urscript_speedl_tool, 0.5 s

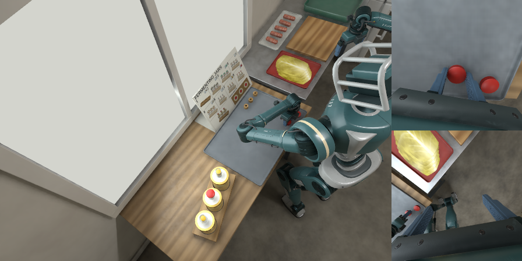R 617 1115 1030, 0 100 0, 94 0 34, 110. L 312 1380 779, 0 100 -1, 71 0 70, 39. Base. Camera 1400, -14 87 48, 99 16 0

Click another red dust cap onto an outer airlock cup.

speedl(in_tool([0.000, 0.000, 0.000, 0.00, 0.00, 0.00]), a=5) # right
rq_move(0) # right
speedl(in_tool([0.058, -0.126, -0.124, 0.00, 0.00, 0.00]), a=5) # left
rq_move(185) # left
set_base([0.000, 0.000, 0.000])
